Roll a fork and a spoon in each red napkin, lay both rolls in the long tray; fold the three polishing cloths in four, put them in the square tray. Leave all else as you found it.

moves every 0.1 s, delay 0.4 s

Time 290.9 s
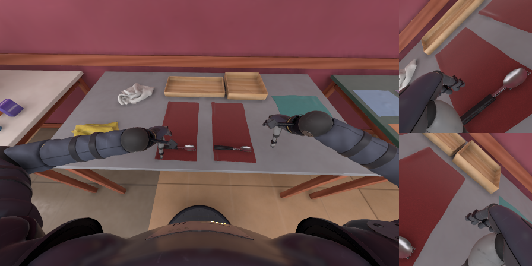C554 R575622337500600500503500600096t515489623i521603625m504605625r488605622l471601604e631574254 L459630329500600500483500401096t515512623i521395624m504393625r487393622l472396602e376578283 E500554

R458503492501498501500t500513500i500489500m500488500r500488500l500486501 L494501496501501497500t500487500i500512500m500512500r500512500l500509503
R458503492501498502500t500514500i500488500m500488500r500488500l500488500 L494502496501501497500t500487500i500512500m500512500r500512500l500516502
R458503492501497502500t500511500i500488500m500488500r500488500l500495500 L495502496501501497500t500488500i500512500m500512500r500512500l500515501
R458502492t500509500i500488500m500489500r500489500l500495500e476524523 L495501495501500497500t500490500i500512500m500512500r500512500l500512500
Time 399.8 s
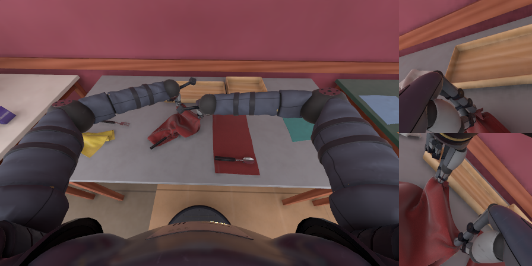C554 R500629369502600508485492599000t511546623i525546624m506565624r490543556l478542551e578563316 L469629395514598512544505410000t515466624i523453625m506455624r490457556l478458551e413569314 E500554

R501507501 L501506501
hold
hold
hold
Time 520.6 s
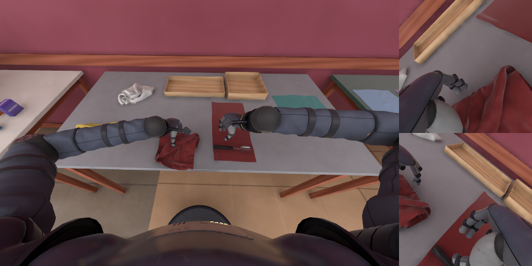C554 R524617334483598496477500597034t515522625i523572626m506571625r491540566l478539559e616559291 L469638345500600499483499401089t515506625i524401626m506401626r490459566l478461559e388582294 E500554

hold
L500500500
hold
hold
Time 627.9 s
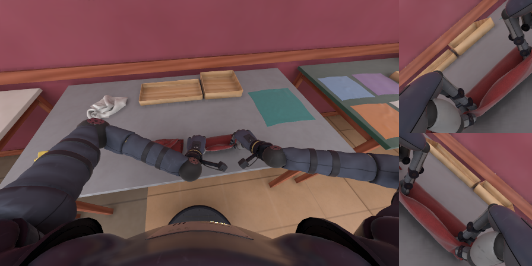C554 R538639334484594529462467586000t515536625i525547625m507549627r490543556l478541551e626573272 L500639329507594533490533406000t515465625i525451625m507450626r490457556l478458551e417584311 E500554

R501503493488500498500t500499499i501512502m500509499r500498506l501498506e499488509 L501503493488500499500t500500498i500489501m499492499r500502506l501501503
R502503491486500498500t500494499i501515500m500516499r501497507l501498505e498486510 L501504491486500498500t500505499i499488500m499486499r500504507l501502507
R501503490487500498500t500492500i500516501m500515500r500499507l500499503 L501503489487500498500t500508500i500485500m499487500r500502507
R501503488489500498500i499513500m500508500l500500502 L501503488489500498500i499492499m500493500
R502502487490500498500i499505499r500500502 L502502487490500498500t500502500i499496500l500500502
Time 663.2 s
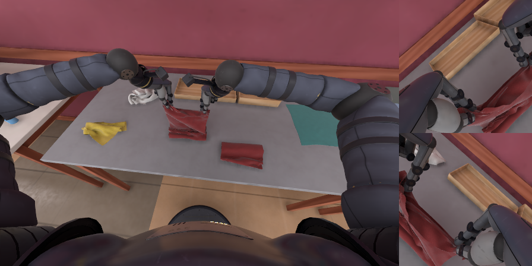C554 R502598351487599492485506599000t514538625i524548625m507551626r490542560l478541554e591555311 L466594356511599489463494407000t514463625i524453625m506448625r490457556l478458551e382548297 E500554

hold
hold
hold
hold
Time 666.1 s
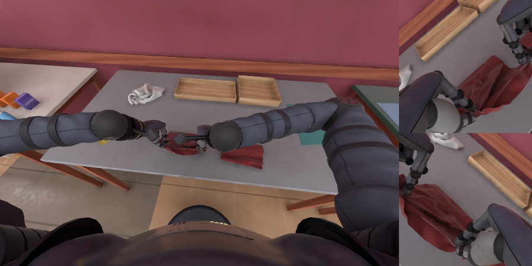C554 R498615315487599492485506599000t514538625i524548625m507551626r490542560l478541554e588566312 L462614319511599488463493407000t514463625i524453625m506448625r490457556l478458551e369556280 E500554

R500518494501500500500 L499518494e501508498
R500512496 L500512496
R500506498 L500506498
hold
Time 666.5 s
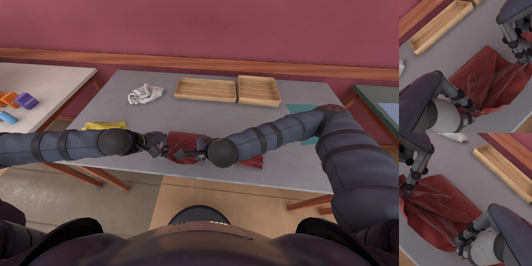C554 R498625310488599492485506599000t514538625i524548625m507551626r490542560l478541554e586572311 L461625314511599489463494407000t514463625i524453625m506448625r490457556l478458551e369561278 E500554

hold
hold
R500504498 L500504498
R500509496 L500510496501500500500
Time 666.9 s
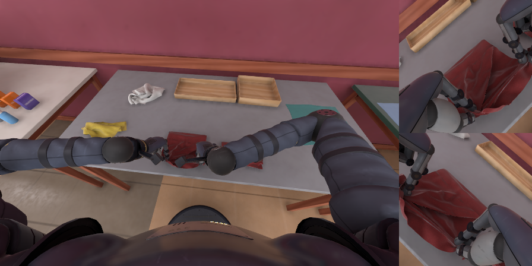C554 R497630309487599493485505599000t514538625i524548625m507551626r490542560l478541554e585576310 L461630313511599490463495407000t514463625i524453625m506448625r490457556l478458551e369564278 E500554

R500514494 L499515494
R499517493501500500500 L499517493501500500500
R499518493502500500500 L499518494
R500517494502500500500 L500518495502500500500
R500513496502500500500 L500515496
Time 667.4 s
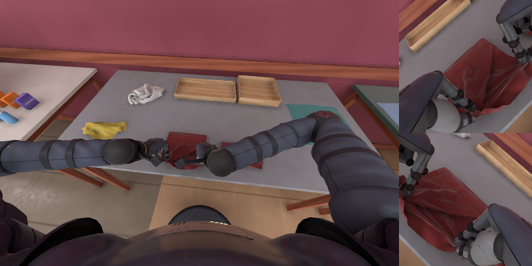C554 R497632308487599493485505599000t514538625i524548625m507551626r490542560l478541554e585577310 L461632312511599491463495407000t514463625i524453625m506448625r490457556l478458551e369565277 E500554

R500509497 L500509497502500500500
R500505499 L500504499
hold
hold
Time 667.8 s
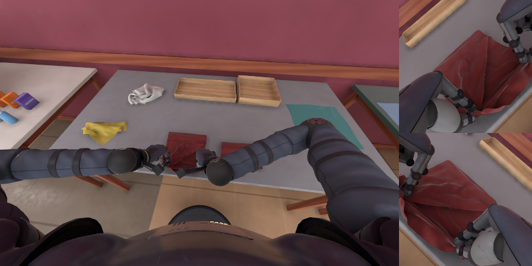C554 R497640305488599495485503599000t514538625i524548625m507551626r490542560l478541554e584583308 L461640309511599492463497407000t514463625i524453625m506448625r490457556l478458551e369570276 E500554

hold
Rt502508498i499499500m500499499r500500501l501499501 Lt502488496i499503499m500503498r500500501
R500499499t501498499i501509501m500508500r500499503l500500502 L500500499t502498498i501490502m500494500r500502504l500500502
Rt501488500i501518501m500517500r500498504l500500503 Lt501510499i501482501m500484500r500502507l501503505
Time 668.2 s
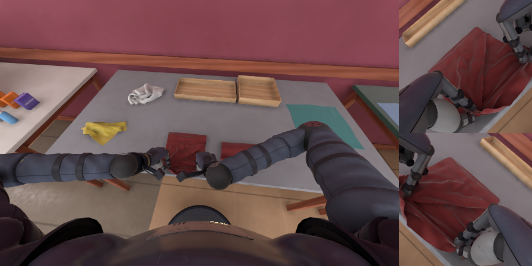C554 R497642305488599496485502599000t514538625i524548625m507551626r490542560l478541554e583585308 L461642309511599494463499407000t514463625i524453625m506448625r490457556l478458551e369571275 E500554

Rt501483500i501522501m499518500r500498504l500500503 Lt501516500i500480500m500482501r500502508l501503507
Rt500487500i500515500r500500502 L500499500i500484498m500487500
Ri499507499r500500502 Li499490499m500494500r500501503l500500504
Rm500502500l500499501 Li499496500r500500502
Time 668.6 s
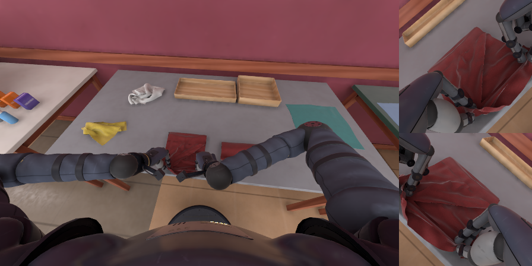C554 R497642305488599496485502599001t515538624i524552626m507555625r490541562l478540556e583585308 L461642309511599494463498407000t515462624i525448626m506445625r490458558l478458552e369571275 E500554

Rr500500501 Lr500500501l500500501
hold
Rl501500501
hold
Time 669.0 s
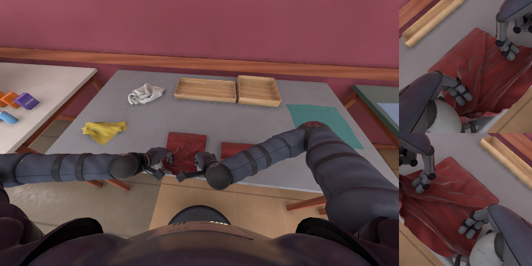C554 R497642305488599496485502599033t515523625i524571625m506571626r490540565l478540558e583585308 L461642309511599494463498407034t515478625i524429625m506429625r490460565l479461559e369571275 E500554

R500499500
R500499499 L500499499
R500499499
L500499499
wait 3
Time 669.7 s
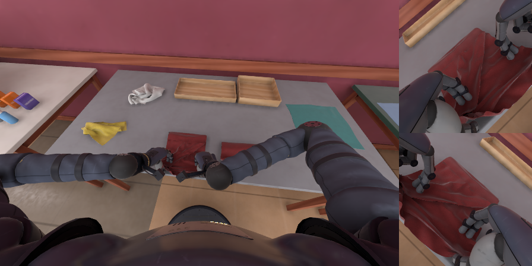C554 R497642304488599496485502599034t515522625i524571625m506572626r490540566l479539560e583585308 L461642308511599494463498407035t515478625i524429625m506429625r490460566l478461560e369571275 E500554

R501491501e499492504 L500492501
R503482502 L500483503500499500500
R506476506501500500500 L501477509500498501500e500488507
R510473510 L503474515501497501500e504487512
R514473512 L505475520502495502500
R516475514501500501500 L507479523502494502500
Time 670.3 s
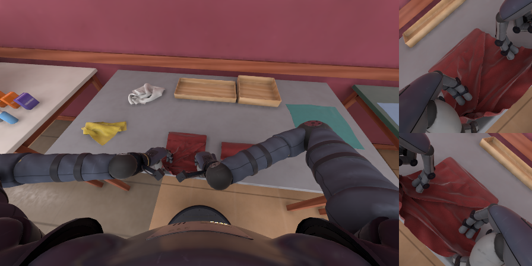C554 R497640304488599496486502599034t515522625i524571625m506572626r490540566l479539560e583584308 L461640309511599494463499407035t515478625i524429625m506429625r490460566l478461560e369570275 E500554

R518478517501499502500 L511485526501494502500
R520483520 L514492527501495503500
R522488522500500501500e530481485 L515497529501495503500
R523491523500501502500e531483482 L515499529501495503500
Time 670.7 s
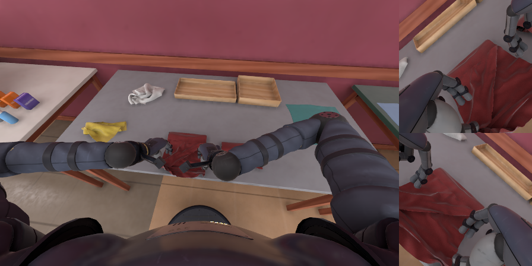C554 R501629308488599497486501599034t515522625i524571625m506572626r490540566l479539560e588576309 L462630315510599496468500405035t515478625i524429625m506429625r490460566l478461560e370566279 E500554

R523493523e529485481 L515499529501495503500
R522493522500500501500 L515499528501496502500
R517494517500500501500 L512500521501497502500e518498517
R511496511500500501500 L507500513500497501500
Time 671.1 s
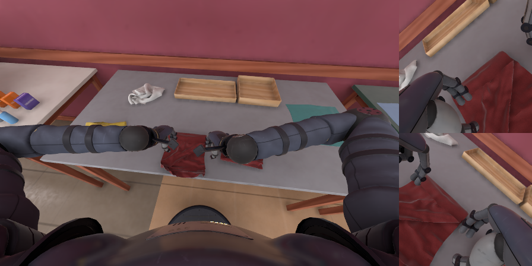C554 R510621317486599498485500599034t515522625i524571625m506572626r490540566l479539560e601567304 L467625327506600498476500403035t515478625i524429625m506429625r490460566l478461560e378566291 E500554

R505498506 L503499506
L500500502501500500500
L500500500
hold
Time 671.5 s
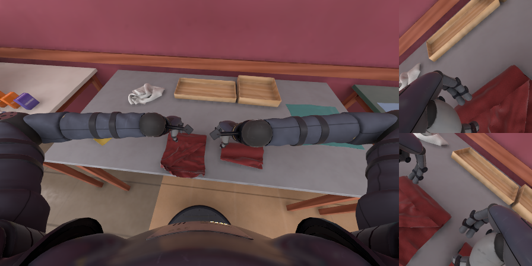C554 R519618326483599498485500599034t515522625i524571625m506572626r490540566l479539560e611562296 L473625338502600499482500402035t515478625i524429625m506429625r490460566l478461560e388566300 E500554

L500500500t500503500i500496500m500496500
L501502504500499500500t500512500i500488500m500488500
L502505507t500520500i500480500m500480500
L503507510500498501500t500517500i500483500m500483500
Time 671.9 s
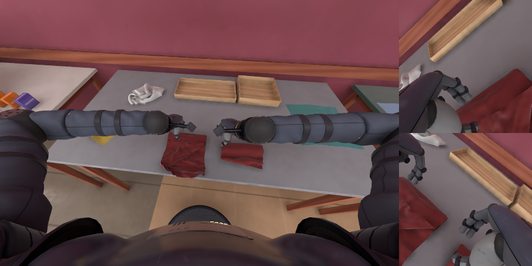C554 R521618328483599498485500599034t515522625i524571625m506572626r490540566l479539560e613561295 L474625340502600500483500401035t515478625i524429625m506429625r490460566l478461560e390566302 E500554

L504508512500498501500
L504510513500498501500
L504511512500498501500
L503513509
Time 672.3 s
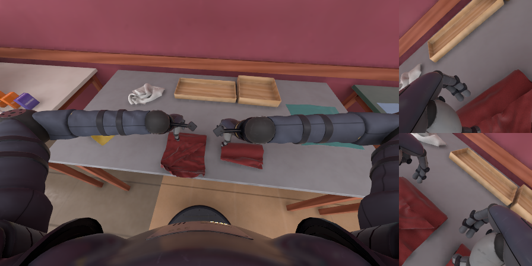C554 R521618328483599498485500599034t515522625i524571625m506572626r490540566l479539560e613561295 L475626342502600500484500401058t515489625i524416626m506416625r490460566l478461560e390567302 E500554

L502514506501499500500
L501515505
L501516503e505504502
L501516502500500500500e504505501
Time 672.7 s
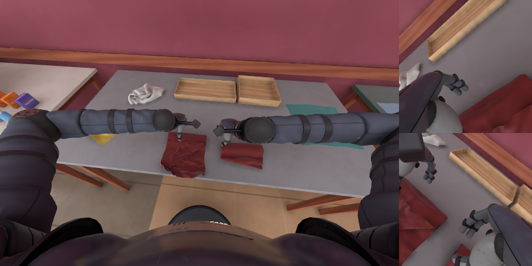C554 R521618328483599498485500599034t515522625i524571625m506572626r490540566l479539560e613561295 L476631347500600500488500401077t515499625i524407626m506407625r490460566l478461560e395569305 E500554

L501515501e502508499
L500513500
L500508499
L500503499
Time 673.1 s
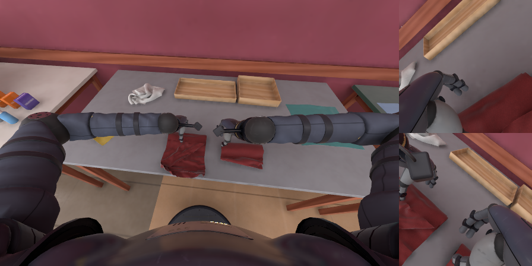C554 R521618328483599498485500599034t515522625i524571625m506572626r490540566l479539560e613561295 L477638350500600500489500401078t515499625i524407626m506407625r490460566l478461560e397572306 E500554

L500501500
hold
hold
Lt500501499
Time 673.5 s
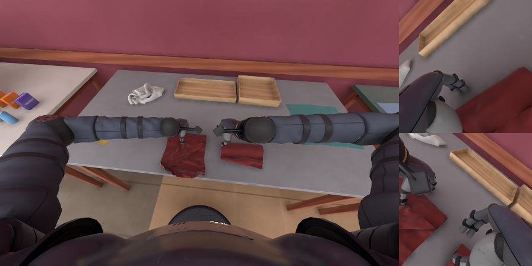C554 R521618328483599498485500599034t515522625i524571625m506572626r490540566l479539560e613561295 L477643350500600500488500401078t515499625i524407626m506407625r490460566l478461560e398575305 E500554

Lm500501500
Lt500496500i500504500m500505500
Lt500494500
Lt500493500i500504500m500505500
Lt500495500i500504500m500505500
Lt500495500i500504500m500505500
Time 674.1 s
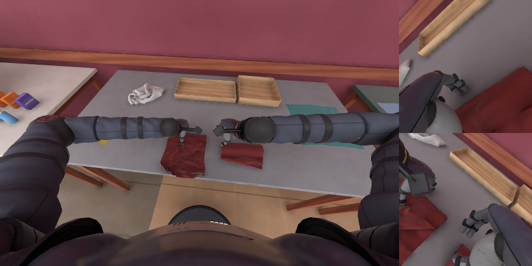C554 R521618328483599498485500599034t515522625i524571625m506572626r490540566l479539560e613561295 L477643350500600500488500401078t515500624i524407626m506407625r490460566l478461560e398575305 E500554

Lt500494500i500504500m500505500
Li500505500m500505500
Lt500495500i500505500m500505500
Lt500495500i500505500m500505500
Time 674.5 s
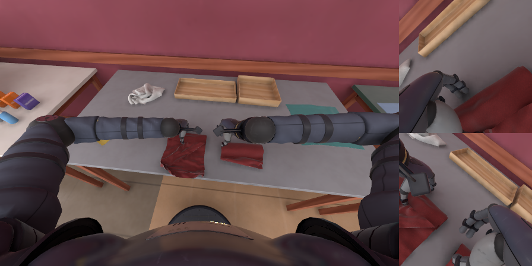C554 R521618328483599498485500599034t515522625i524571625m506572626r490540566l479539560e613561295 L477643350500600500488500401064t515493624i524413625m506414625r490460566l478461560e398575305 E500554

Lt500495500i500505500m500505500
Lt500496500i500505500m500505500
Lt500496500i500505500m500505500
Lt500496500i500505500m500505500
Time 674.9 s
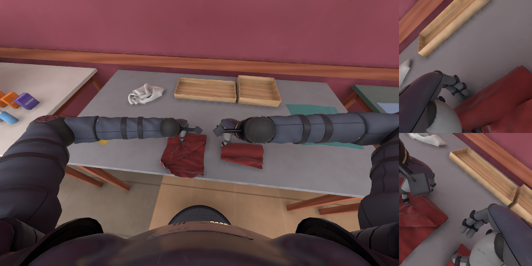C554 R521618328483599498485500599034t515522625i524571625m506572626r490540566l479539560e613561295 L477643350500600500488500401053t515488624i524419625m506421625r490460566l478461560e398575305 E500554

Lt500496500i500505500m500505500
Lt500496500i500505500m500505500
Lt500496500i500505500m500505500
Lt500496500i500506500m500505500
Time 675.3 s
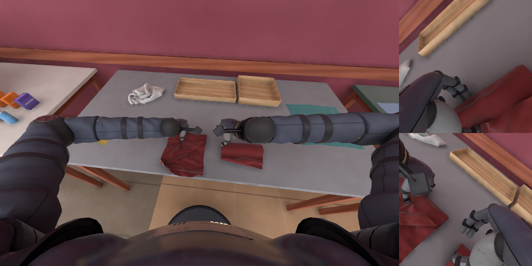C554 R521618328483599498485500599034t515522625i524571625m506572626r490540566l479539560e613561295 L477643350500600500488500401042t515484624i524425626m506427625r490460566l478461560e398575305 E500554

Lt500495500i500506500m500505500
Lt500495500i500506500m500506500
Lt500494500i500506500m500506500
Lt500494500i500506500m500506500
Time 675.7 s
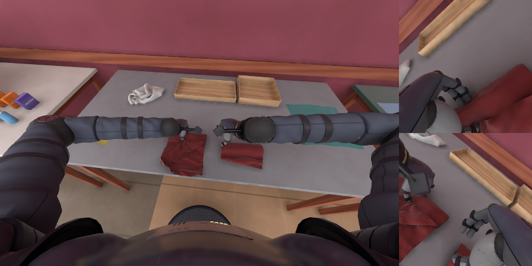C554 R521618328483599498485500599034t515522625i524571625m506572626r490540566l479539560e613561295 L477643350500600500488500401033t515480624i524431626m506433626r490460566l478461560e398575305 E500554

Lt500493500i500507500m500507499
Lt500499500i500507500m500507499
Li500507499m500507499
Li500508499m500507499
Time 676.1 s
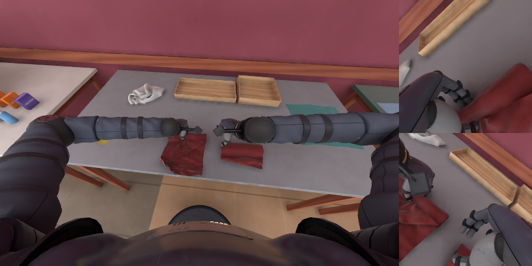C554 R521618328483599498485500599034t515522625i524571625m506572626r490540566l479539560e613561295 L477643350500600500488500401025t515478625i524438626m506438626r490460566l478461560e398575305 E500554

Li500507499m500507499
Li499507498m500507499
Lt501493499i499504499m500503499
Lt501487498i498504498m499504497r500500499l500500499
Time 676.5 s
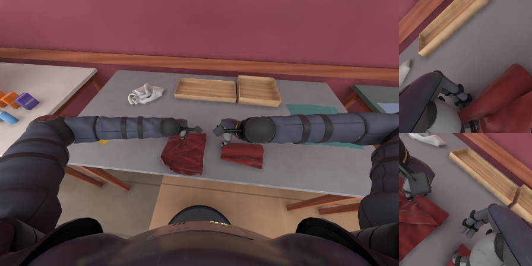C554 R521618328483599498485500599034t515522625i524571625m506572626r490540566l479539560e613561295 L477643350500600500488500401017t514477625i524445626m506445626r490460566l478461560e398575305 E500554

Lt502482497i498506498m499506497r500500497l501500497
Lt502482496i498507497m499507496
Lr500500497l501499497
R500500500 Lt502482496r500500497l501499497
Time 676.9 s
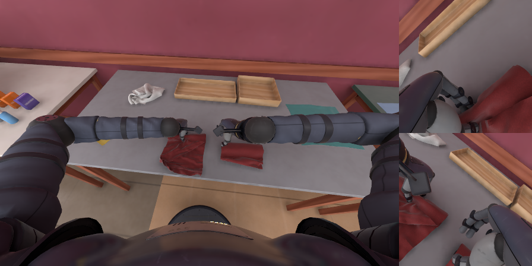C554 R521618328483599498485500599034t515522625i524571625m506572626r490540566l479539560e613561295 L477643350500600500488500401016t514479625i525449626m507448627r490460566l478461560e398575305 E500554

L500500500
L500497500r500500497l500500498
L500493501l500500498
L500489501r500499497l500500498
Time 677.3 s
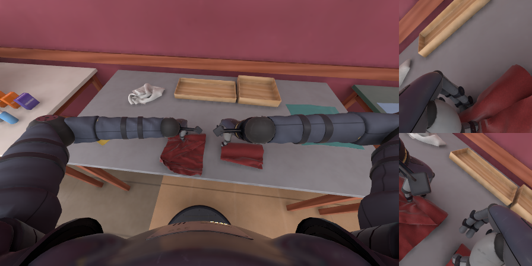C554 R521618328483599498485500599034t515522625i524571625m506572626r490540566l479539560e613561295 L477643350500600500488500401014t514478625i525449626m507447626r490460562l479460556e398575305 E500554

L500487501l500499498
L500486501
L500486501r499499498l500499499
L500487501l500499499
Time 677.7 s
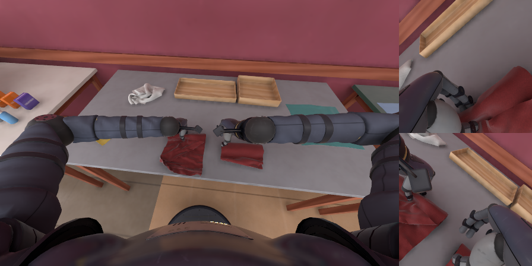C554 R521618328483599498485500599034t515522625i524571625m506572626r490540566l479539560e613561294 L477641350500600500489500401014t514478625i525449626m507447626r490460559l479460553e398574305 E500554

L500488501r500499499
L500491500r500498499
L500495500e501494502
hold
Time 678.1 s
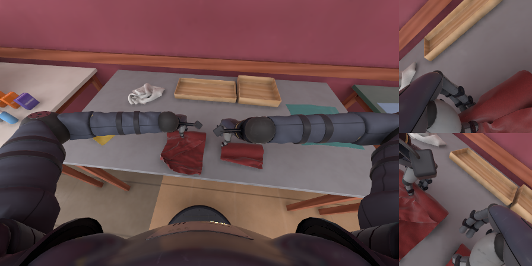C554 R521618328483599498485500599034t515522625i524571625m506572626r490540566l479539560e613561295 L477635350500600500489500401014t514478625i525449626m507447626r490458557l478459551e397572306 E500554

L501499500
hold
hold
hold
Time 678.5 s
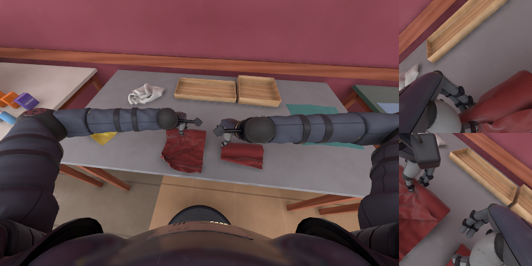C554 R521618328483599498485500599034t515522625i524571625m506572626r490540566l479539560e613561295 L477632351500600500489500401014t514478625i525449626m507447626r490457556l478458551e396569306 E500554

hold
hold
hold
hold
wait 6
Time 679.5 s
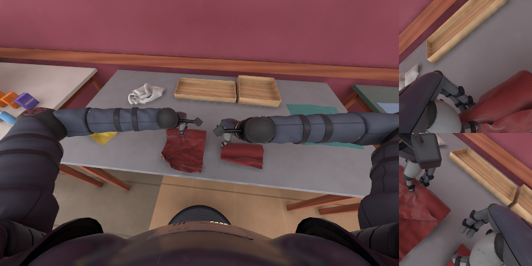C554 R521618328483599498485500599034t515522625i524571625m506572626r490540566l479539560e613561295 L477632351500600500488500401014t514478625i525449626m507447626r490457556l478458551e397569306 E500554

hold
hold
hold
hold
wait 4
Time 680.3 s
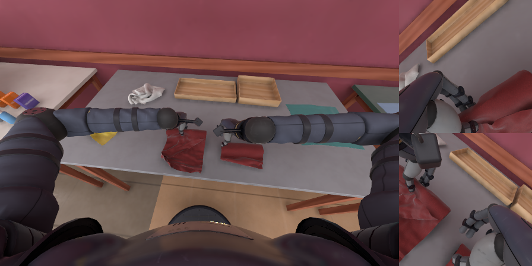C554 R521618328483599498485500599034t515522625i524571625m506572626r490540566l479539560e613561295 L477632351500600500488500401014t514478625i525449626m507447626r490457556l478458551e397569306 E500554

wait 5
R501499503 L500493503
R503497507 L500487506
R504496510 L501481508501500500500
R505495512 L502477510502500500500
R505495513 L501476510
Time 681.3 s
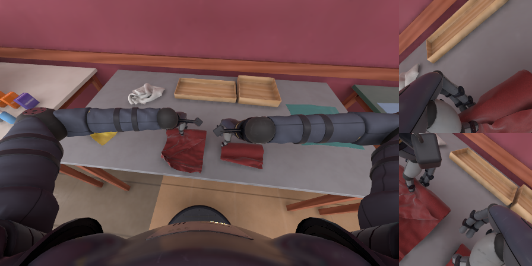C554 R521618328483599498485500599034t515522625i524571625m506572626r490540566l479539560e613561295 L477632351500600500488500401014t514478625i525449626m507447626r490457556l478458551e397569306 E500554

R504495513 L501477511501500500500
R504495514 L501478512502500500500
R505496514500500501500 L501479514502500500500e503486504
R505497513501500501500 L502480516502500500500
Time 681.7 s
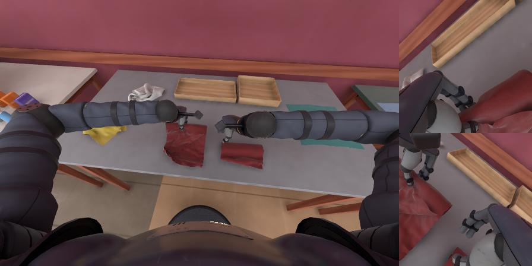C554 R522616332483599498485500599034t515522625i524571625m506572626r490540566l479539560e614560294 L478624354500600502488502401014t514478625i525449626m507447626r490457556l478458551e397566307 E500554

R505497513 L503481517502500500500
R505497514501500501500 L502481518502500499500
R505497514501500501500 L501482518503500499500
R504497513e501494500 L502483518503500500500
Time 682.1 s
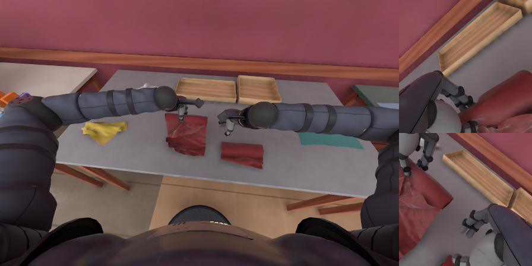C554 R524614338483598498485500599034t515522625i524571625m506572626r490540566l479539560e615558293 L478615360500600504489504401014t514478625i525449626m507448626r490457556l478458551e398560309 E500554

R504497514501500501500 L502483518503500500500m499507497
R505498514502500501500 L502484519503500499500
R505498513 L502486520503500500500
R505498513501500501500 L502488522503500500500
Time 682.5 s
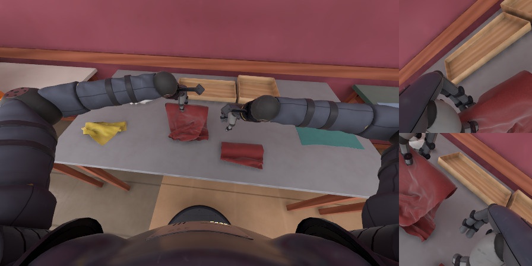C554 R526613344482598499485498599034t515522625i524571625m506572626r490540566l479539560e615558292 L479606368501600507489507401014t514478625i525449626m507448626r490457556l478458551e400557310 E500554

R504498513501500501500 L503490523504500499500
R504498514 L503491523504500499500
R504497514502500501500 L502491523504499500500e510494505
R504497514 L502491523504500500500
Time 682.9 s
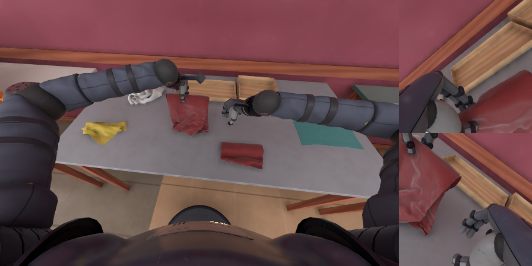C554 R529612350481598501485497599034t515522625i524571625m506572626r490540566l479539560e615557292 L480600377501599511488512401014t514478625i525449626m506447626r490457556l478458551e403554312 E500554

R505497513 L503492522503500500500
R503498510501500501500 L502493517503500499500
R502499506 L501495511
hold
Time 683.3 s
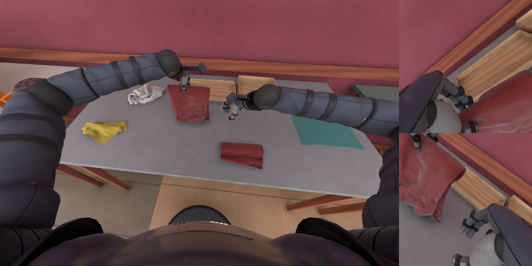C554 R530611357479598502485495599034t515522625i524571625m506572626r490540566l479539560e615556292 L482595387502599517489517402014t514478625i525449626m506447626r490457556l478458551e407553314 E500554

R501499500
L499499500
R500500500
L500500500
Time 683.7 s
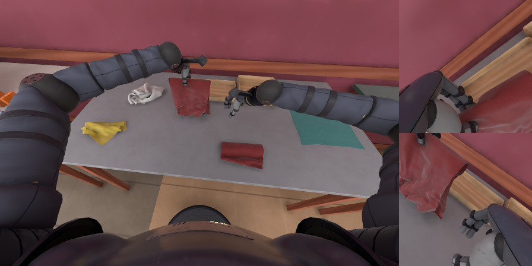C554 R532610361478598503485493599034t515522625i524571625m506572626r490540566l479539560e615556293 L482592395503598520489520403014t514478625i525449626m506447626r490457556l478458551e411552316 E500554

hold
hold
hold
hold
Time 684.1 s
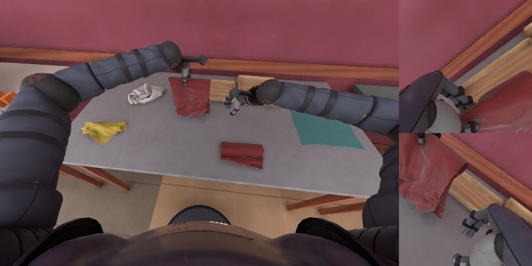C554 R532610361478598503485493599034t515522625i524571625m506572626r490540566l479539560e615556293 L482592396503598520489521403014t514478625i525449626m506448626r490457556l478458551e411552316 E500554

hold
hold
hold
hold
